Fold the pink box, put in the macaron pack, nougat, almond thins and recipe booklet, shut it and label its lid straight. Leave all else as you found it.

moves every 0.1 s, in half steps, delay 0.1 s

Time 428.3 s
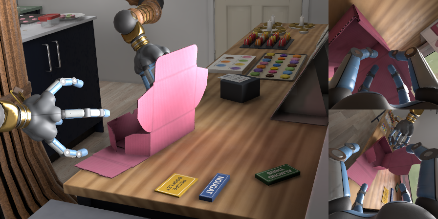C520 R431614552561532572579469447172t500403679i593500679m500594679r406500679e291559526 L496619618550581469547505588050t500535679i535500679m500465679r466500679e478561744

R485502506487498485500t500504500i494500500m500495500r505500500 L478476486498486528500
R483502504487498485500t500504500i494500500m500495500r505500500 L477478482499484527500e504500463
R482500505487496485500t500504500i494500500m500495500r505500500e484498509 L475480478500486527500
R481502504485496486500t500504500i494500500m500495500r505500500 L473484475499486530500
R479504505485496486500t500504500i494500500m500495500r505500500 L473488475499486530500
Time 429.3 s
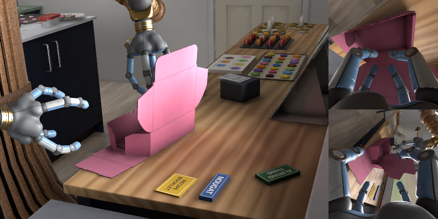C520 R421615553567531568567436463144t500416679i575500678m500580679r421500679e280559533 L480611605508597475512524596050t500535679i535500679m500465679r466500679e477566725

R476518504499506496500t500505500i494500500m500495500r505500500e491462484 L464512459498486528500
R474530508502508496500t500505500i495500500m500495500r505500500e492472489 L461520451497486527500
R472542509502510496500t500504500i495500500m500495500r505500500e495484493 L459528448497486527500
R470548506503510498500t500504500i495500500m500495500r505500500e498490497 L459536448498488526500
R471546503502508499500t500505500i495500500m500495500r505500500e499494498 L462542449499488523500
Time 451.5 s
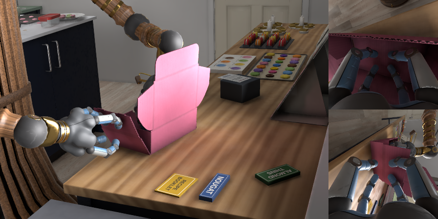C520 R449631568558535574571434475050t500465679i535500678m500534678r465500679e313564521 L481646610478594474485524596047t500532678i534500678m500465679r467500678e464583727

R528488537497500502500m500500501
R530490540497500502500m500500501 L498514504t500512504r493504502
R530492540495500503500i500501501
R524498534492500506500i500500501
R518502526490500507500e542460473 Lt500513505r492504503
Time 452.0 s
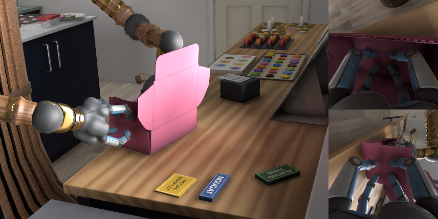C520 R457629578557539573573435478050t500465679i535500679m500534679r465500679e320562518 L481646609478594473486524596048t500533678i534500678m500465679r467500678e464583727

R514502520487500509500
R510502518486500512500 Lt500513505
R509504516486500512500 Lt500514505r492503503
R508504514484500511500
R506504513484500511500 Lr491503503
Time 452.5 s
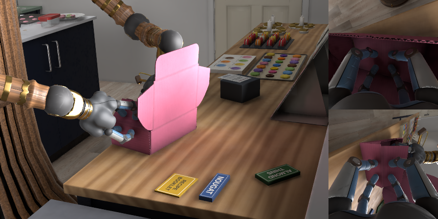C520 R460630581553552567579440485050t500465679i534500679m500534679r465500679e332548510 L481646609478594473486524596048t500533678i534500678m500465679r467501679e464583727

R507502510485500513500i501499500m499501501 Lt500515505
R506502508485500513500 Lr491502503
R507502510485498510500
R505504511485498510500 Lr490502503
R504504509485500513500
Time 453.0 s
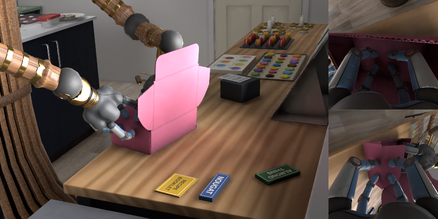C520 R461631582547566559584447493049t500465679i535500679m500534679r466499678e350526504 L481646609478594473486524596048t500533678i534500678m500465679r466501679e464583727

R504504509485500513500r499501501
R504502509486498512500m499502501 Lr490501503
hold
hold
R500502503498500501500m499502500 Lr489501503
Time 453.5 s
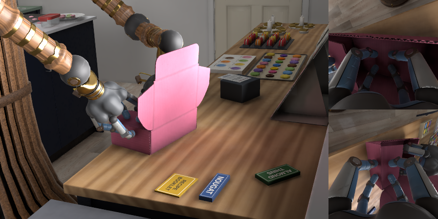C520 R461632583541575552589454498050t500465679i535500679m500534679r465499679e370505507 L481646610478594473486524596048t500533678i534500678m500465679r466501678e463583727

Rr500502500
Rm499502500 Lt500516504
R501502504
Rr501502500
Ri499500500e490520497 Lt500515505r490500504e494506499
Rm499500500e481528494
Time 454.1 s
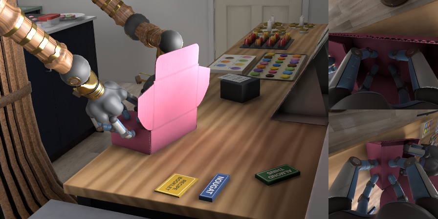C520 R461632583541576551589454498052t500465679i535500679m500536679r464500679e372504507 L481646609478594473485524596049t500534678i534500678m500465679r465501678e463583727

Rm500499500 Lt500514505r490499504e497504500
Re482528495 L498514504500500500500
Rm500498500r502501499e474540494 Lr490499504
Re475542496 Lt500513505
Re473544497
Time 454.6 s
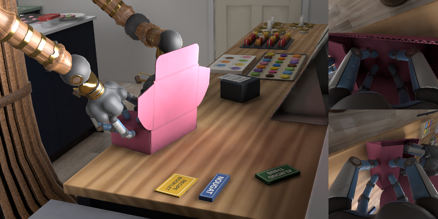C520 R461632583541576551589454498052t500465679i535500679m500536679r464500679e366510506 L481646609479594473485524596050t500535678i534500678m500465679r465501679e464583727

Rm500498500e471546496
Re469548497 Lr490499504
Rm500498500r503501500e468550500 Lt500512505
Re467554501 Lr490499504
Rm500498499r503502499e466558504 Lr490498504
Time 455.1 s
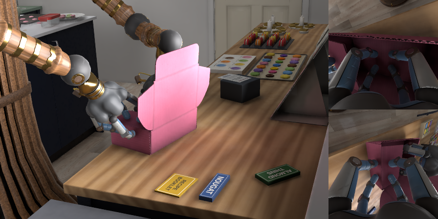C520 R461632583541576551589454498051t500465679i535500679m500535679r464500679e358520505 L481646609479594474485524596050t500535678i534500678m500465679r465501679e464582727

Re467560506
Rm499497499e469560507
Re468562510 Lt500512504
Re469562515
Re471562518
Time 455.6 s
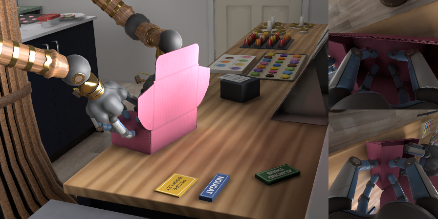C520 R461632583541576551589454498050t500465679i535500679m500535679r465500679e348534506 L481646610479594474485524596049t500534679i534500678m500465679r465500679e464583727

Re472562519
Ri500500501e475562520 Lt500511504r491499504
Re477562523
Re478562528
Rr503502499e479562529
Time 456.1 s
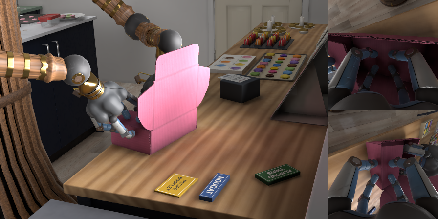C520 R461632583541576551589454498050t500465679i534500679m500534679r465500679e340549510 L481646610479594474485524596049t500534679i534500678m500465679r465500679e464583727

Re483562531
Ri501499500e484560533
Re486560536 Lr491499503
Re488560538 Lt500510503
Rm499499499e490558541
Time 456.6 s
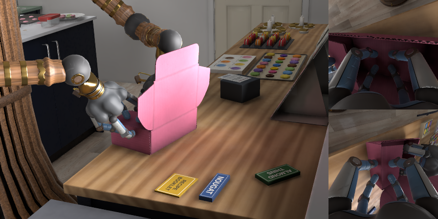C520 R461632583541576551589454498049t500465679i535500679m500534679r465500679e333565519 L481646610479594474485524596049t500534679i534500678m500465679r465500679e464583727

R501502504e494556543
Re495554545
Ri501499500m499500500e498554546 Lr491498503
Rr503502499e499552547
R501502504498498501500e504544544
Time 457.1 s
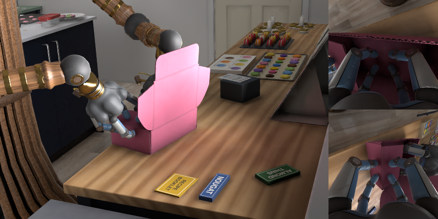C520 R461632583541576551589454498049t500465679i535500679m500534678r465500679e330580530 L481646610479594474485524596049t500534678i534500678m500465679r465500679e464583727

R502504506492498506500i500499500
R503504508487500509500m499501501
R504504509484500509500 Lr491499503
R504504509483500507500 Lt500510504
R502506510483500507500m500501500
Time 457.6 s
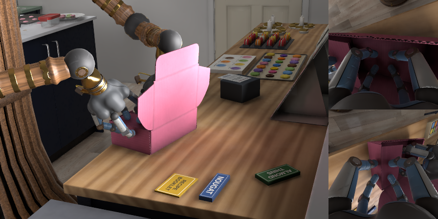C520 R462632584537581545591458502050t500465679i535500679m499534679r466500678e334583533 L481646610479594474485524596049t500534678i534500678m500465679r465500679e464583727

R501506509483500507500m501500500r502501500
R501508509483500507500
R503508508483500507500
R503510508482500510500
R503510508481500508500r501501500 Lt500510504
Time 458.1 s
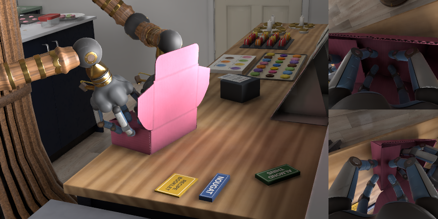C520 R462633585532590531593465507050t500465679i534501678m500535679r466500679e341579530 L481646610479594474485524596049t500534678i534500678m500465679r465500679e464582727

R502510506483502507500
R501508504483502507500
R500510503482502505500i501497501
R501510504482502505500
R501510504480502507500r500501500 Lr492500503
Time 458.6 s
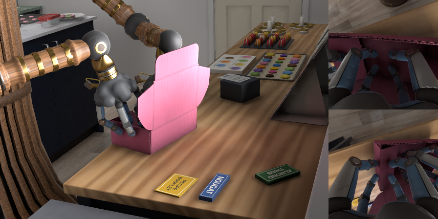C520 R462635585526595517595472511050t500465679i535501678m500535679r466500679e351577529 L481646610479594474485524596049t500534678i534500678m500465679r465500679e464582727

R501512504480502507500
R500512503482502505500i500497501r499501500
R500510503482502505500
R500510503482502505500i499496500
R501510504483502504500
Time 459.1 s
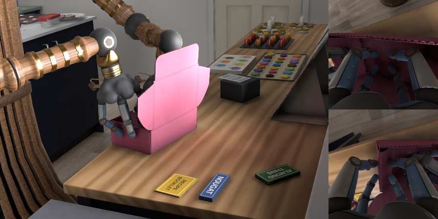C520 R462637586521598500597479513050t500465679i536501680m500535679r466500679e360575530 L481646610479594474485524596049t500534678i534500678m500465679r465500679e464582727

R501510504488502504500
R498506501488502501500i498498500e523494501
R495502493485498493500
R494498487482496485500
R493494483480494478500i497499499r501500500 Lr492501503
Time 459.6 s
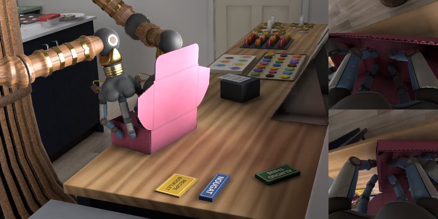C520 R463638586522597488597480515050t500465679i536499680m500535679r465501679e366574530 L481646610479594474485524596049t500534678i534500678m500465679r465500679e464583727

R493492483477492477500i496499498r500499500
R497490485476488480500
R500490486476486483500i494499497
R501490487472484485500
R501490492470484489500i492498497
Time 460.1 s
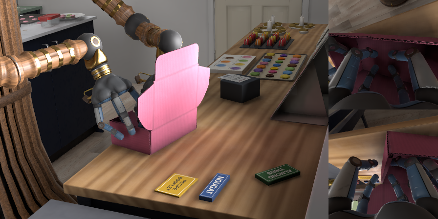C520 R462636581542586472589466529050t500465679i539500680m500535679r465500679e361571526 L481646610479594474485524596049t500534678i534500678m500465679r465500679e464583727

R504490495469484495500i490496496e539472492
R505492497470482499500i489495496
R508492497471480503500i488494496 Lr492502504
R506496498472480509500i488493496
R508498497476478514500i488492496
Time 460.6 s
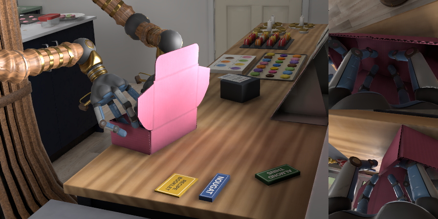C520 R464633581552575459581472552050t500465679i538504679m500535679r465500679e370564525 L481646610479594473485524596049t500534678i534500678m500465679r465500679e464583727

R509500499479478519500i489491496
R509502499480480521500i490490496
R506504498484484519500i491489497
R502502496490490514500i493489497 Lr492502503
R501502494494498509500i495488498
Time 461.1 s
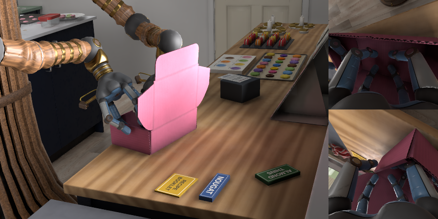C520 R467633582549576456571495570050t500465679i531505677m500535679r465500679e382556525 L481646610479594473485524596049t500534678i534500678m500465679r466500679e464583727

R498500494496500505500i496487499
Ri497486499
Ri498485499 Lr491503503
R497500492i499485499
Ri500484500
R496500491i501484500
R492500489i501483500
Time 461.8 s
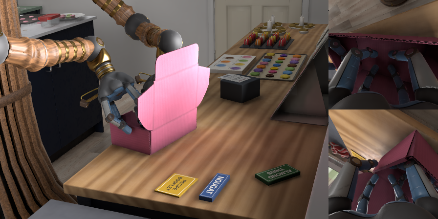C520 R467633583547577456570498571050t500465679i531503677m500535679r465500679e384556526 L481646610479594473485524596049t500534678i534500678m500465679r466499679e464583727

R491500487i502482500
R491500484i502481500
R491500484i503481500 Lr490504502
R490502485i503480500 Lr490505503
R489502488i503481500
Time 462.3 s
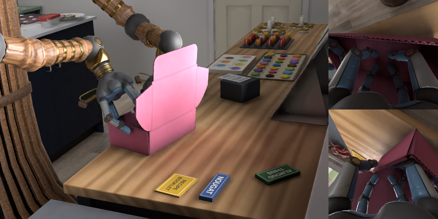C520 R466632581547577456570498571050t500465679i532502678m500535679r465500679e382555525 L481646609479594473485524596048t500533678i534500678m500465679r465498679e464583727

R489504488i504480500 Lt500512504r491506503
R492504489
Ri505481500 Lt500513504
Lr491507503
Ri505481501
R494502492i506481501 Lt500513504
L502518506
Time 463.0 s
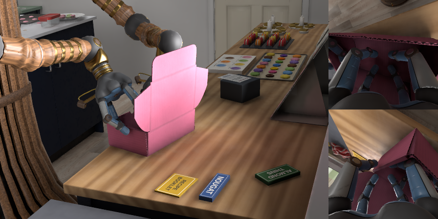C520 R466632580547577456570497571050t500465679i533501678m500535679r465500679e381555524 L481646609479594473486524596048t500533678i534500678m500465679r465499678e464583727

R493500490 L502522506
R493498490i506480501 L503526508
R493496490i506480501 L503528508r490507504
R490496490 L503528505r489508504
R489496488 Lt500515506r489510504
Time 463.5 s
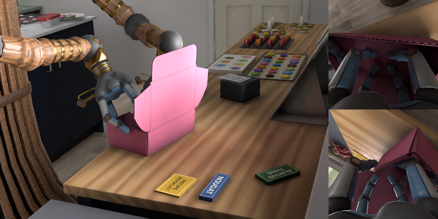C520 R466631580547576456570497571050t500465679i536501680m500535679r465500679e381554524 L481647610479594473485524596047t500532676i534500678m500465679r467497678e463583727

R488498486i503479499e503488493 Lr488510505
R488500486i501477498 L501526504t500516507r487511505
R488500486
R485500486i499475497 Lt500517507r486512505
R484500484i498474497 Lt500517507r485512505
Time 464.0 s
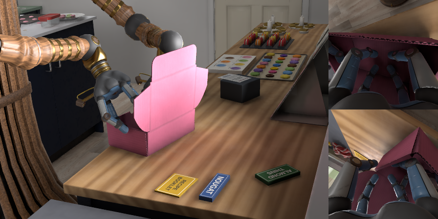C520 R465631579548576456570496571050t500465679i539504681m500535679r465500679e381553522 L482647610479594474485524596047t500531677i534500678m500465679r468498678e464583727

R486498483i497473496 Lt500518507r485512505
Ri496472496 Lr484512506
Ri494472495 Lt500519507
Ri493471495 Lt500520507r483512506
Ri492470494 Lr482513506
R489500488496500505500i491470494 Lt500520507
R489502491502508496500i491469493 Lr480512506
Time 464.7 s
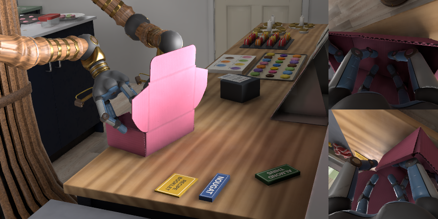C520 R464630579548576456571496571050t500465679i540504680m500535679r465500679e379553522 L481647609479594473485524596046t500531677i534500678m500465679r468500678e464583727

R485502493509514489500i490468493 Lt500521507
R484506494513520484500i489470492 Lr479512506
R484508494513522484500i490471492
R483508497515522487500i491473492 Lt500521507r478511506
R482510498519522489500i493475493 Lt500522507
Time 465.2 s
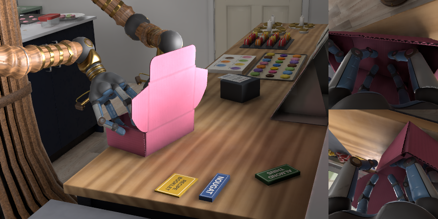C520 R463631579552574458579477557050t500465679i535498679m500535679r465500679e371561523 L481647609479594473486524596047t500532677i534500678m500465679r468501678e464583727

R481512497521522492500e457528505 Lr477510506
R482516495524520500500i497478496
R482522495526518509500 Lr476509506
R484526494526516516500i501479498
R490530492525514522500i503479499 Lt500523507r475509506
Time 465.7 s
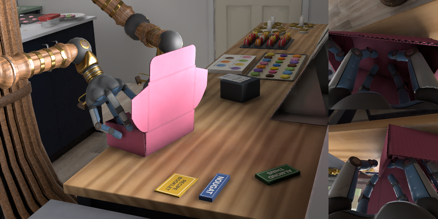C520 R461634580550580466586461533050t500465679i528496676m500535679r465500679e359570525 L481647609479594473486524596047t500532677i534500678m500465679r468501678e464583727

R494532492524510524500i503480500 Lr475509507
R495534493521506527500i503481500 Lr474508507
R494532495519504528500 Lt500523508
R495532496518502529500 Lr473508507
R497528495516500526500i498483498e524492503 Lr473507507
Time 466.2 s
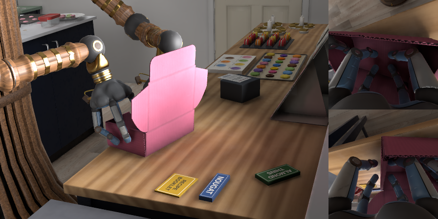C520 R459641580530594483595473515050t500465679i536494679m500535679r465500679e358574527 L481647609479594473486524596047t500532677i534500678m500465679r468501678e464583727

R495518493510498518500i497484498 Lt500524507r472507507
R491510491502498510500i496485498 Lr472506507
R489508491i495486498 Lr472506507
R488506489i494486498 Lr471505507
R488506489i492487497
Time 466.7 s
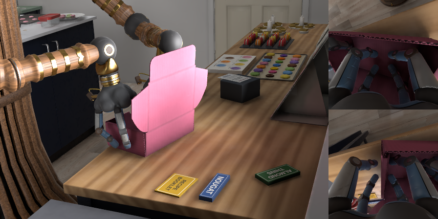C520 R459644580518598492598483513050t500465679i539495680m500535679r465500679e360573528 L481646609479594473486524596047t500532678i534500678m500465679r467502678e464583727

R489506488i491488497
R488508486i489488496 Lr470504507
R490506485i488488496
R490506485i486487495
R489506484i485487494 Lr469504507
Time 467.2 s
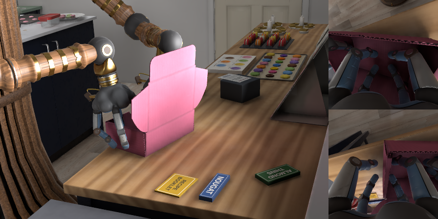C520 R458643579518598492598483513052t500465679i541499681m501536680r465500679e359572527 L481647609479594473486524596047t500532678i534500678m500465679r467502678e464583727

R489506484i483487493m498497499 Lt500525506r469503507
R490506482i482486493 Lr468503507
R490506482i480486492m497496498
R489506481i479486492m496495498 Lr467503507
R489504481i478486491
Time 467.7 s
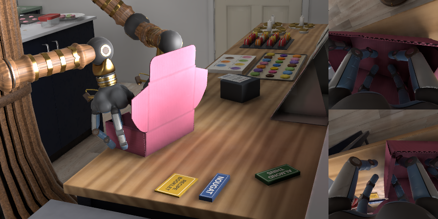C520 R457643578518598492598483513053t500465679i542500681m502537680r465500679e357572526 L481647610479594473486524596048t500533677i534500678m500465679r467501678e464583727

R490504482i478487491 Lr466503507
R491502484497498502500i478489490m497495498
Ri477489490m496494498 Lr466502507
Ri476488489 Lr465502507
R492502486i476488489m496493498 Lt500523507
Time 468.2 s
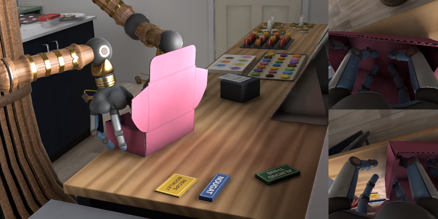C520 R456644577518598492598483514053t500465679i539499680m501537679r465500679e356572526 L482647610479594473486524596049t500534677i534500678m500465679r465500678e464583727

Ri475488488
R496500491494500499500i474489488m496492498
R498496497491500494500 L501526504t500522507r466503507
R498488497488498489500i474489487m497492497 Lr466503508
R498482497481498484500i475491487 L501524504
R498476494478498479500i475492487m498494497 L501524504t500521507
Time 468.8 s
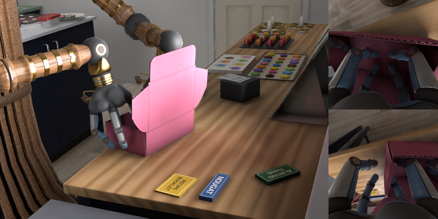C520 R457643578525596486596477515049t500465679i536497680m499534679r465500679e356573526 L482646609479594473486524596049t500534678i534500678m500465679r465501678e464583727

R497472495477496477500i476493487m498495498 L501524504
R498472494475492478500i477494488m499497499 Lt500519506r468502507
R501474494475488481500i478495489 L499526506t500518506r469502507
R501476494472484485500m499500500 L499526506t500517506
R504478495469482490500i480496489m501503501 L501524504t500516506r470502507
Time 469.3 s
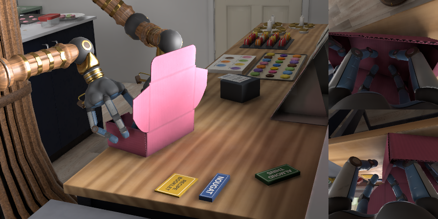C520 R458636578545584468589463528045t500465679i532497678m498530677r465500679e355572525 L482646609479594473486524596051t500536679i534500678m500465679r463500679e464582727

R507482495468480496500i481495490m502505502e542468487 Lt500516505
R508488494470478502500i483495491 L501524504r471502506
R508492494472476509500i485495492 L499522506t500515504r472502506
R511494495473476514500i487495493 L499520506t500514504
R512498496474476518500i489494494 Lr473502506
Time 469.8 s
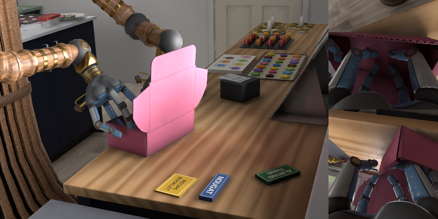C520 R461632578552574458581473553049t500465679i527500676m500534679r465500679e365564523 L482646609480594473486524596051t500536679i534500678m500465679r463500680e464582727

R512500496478476520500i491494496 L496520505t500513504r474502506
R512500499482478523500i494494497
R510500498484484523500i496494499 Lt500512503r475502505
R506500498490490514500i499494500 Lr476502505
R502500496496496505500i500494501 Lt500511503
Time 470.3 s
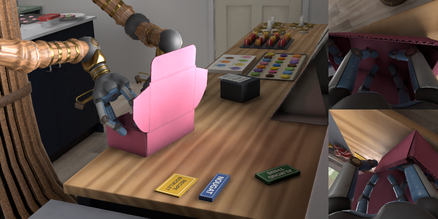C520 R464632579547576455571498570050t500465679i525499674m500534679r465500679e379556523 L482646609480594473486524596051t500536679i534500678m500465679r462500680e464583727

Ri502495502 L498518504t500510503r477502505
Ri504495502 Lr478502505
R499502496i505495502 Lt500509503
Ri507495503 Lr479503505
Ri508495503 Lt500508503r480503505
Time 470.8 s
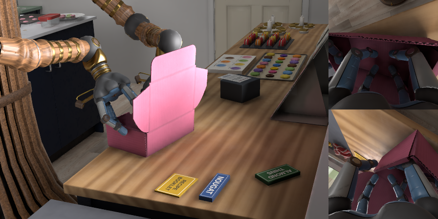C520 R464632579546577455571499571050t500465679i527499676m500534679r465500679e380555523 L482646609480594473486524596051t500536679i534500678m500465679r462499680e464583727

Ri509495504
Ri510495504 Lr481503505
Ri510495503 L498518504t500507503r482504505
R498506497i509496503
R498508497500502503500i508496502 Lr483504505
